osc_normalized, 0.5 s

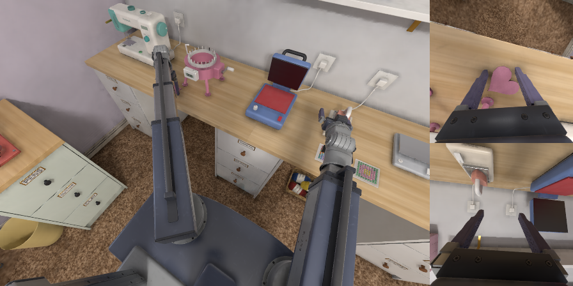R 693 -125 168, 93 7 -36, -7 100 0, 80. L 576 669 12, 0 0 -100, -33 94 0, 62. Camera 33 43 706, 45 28 -85, 52 -85 0

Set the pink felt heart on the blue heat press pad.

[0.000, 0.000, 0.000, 0.000, 0.000, 0.000, -1.00, 0.001, 0.000, 0.001, -0.004, 0.006, 0.000, -0.40]
